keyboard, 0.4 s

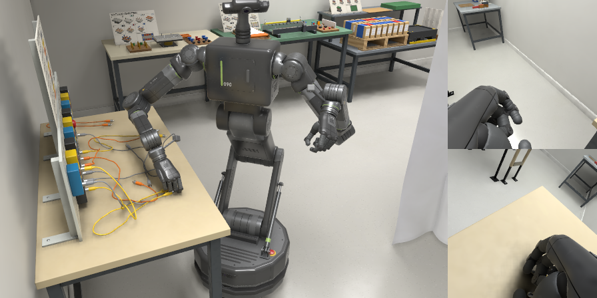R -207 885 1274, 7 100 5, 59 0 -81, 12, tips 17 28 106, 17 66 107, 6 43 74, -10 40 66, -22 39 59. L 278 645 1163, -55 83 -10, -17 1 99, 12, tips 17 -28 106, 18 -67 108, 6 -43 74, -10 -40 66, -21 -39 60. Base. Camera 880, -1 48 88, 100 2 0

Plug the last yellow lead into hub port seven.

R> a20 r23 s11 i5 l7
